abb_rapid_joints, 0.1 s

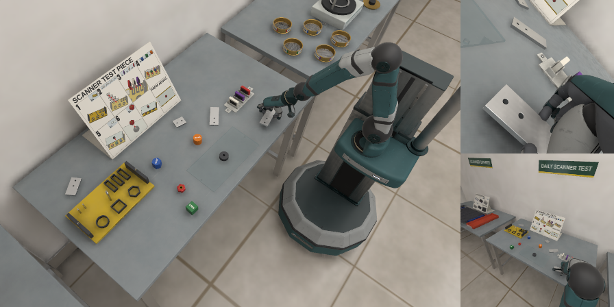R joints 78 11 136 -4 0, 168 -424 15, 0 0 -100, 21 -98 0, 22, tips 17 21 107, 17 72 108, 6 44 64. Torso joints 492. Base. Camera 1118 16 1301, -44 -30 -85, -61 79 5
MoveAbsJ [77.7,10.9,136.2,-3.9,0.0], vmax, fine, tool0;
g_MoveTo 22.2;
Set_thumb [17.1,20.9,106.7];
Set_index [16.6,71.7,108.0];
Set_middle [6.2,44.4,64.2];
Set_torso [491.9];
Set_base [0.0,0.0,0.0];

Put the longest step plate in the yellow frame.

MoveAbsJ [77.7,8.7,135.6,-1.1,-0.1], vmax, fine, tool0;
g_MoveTo 6.9;
Set_thumb [16.5,24.5,106.2];
Set_index [16.9,68.0,106.9];
Set_middle [6.2,44.5,64.1];
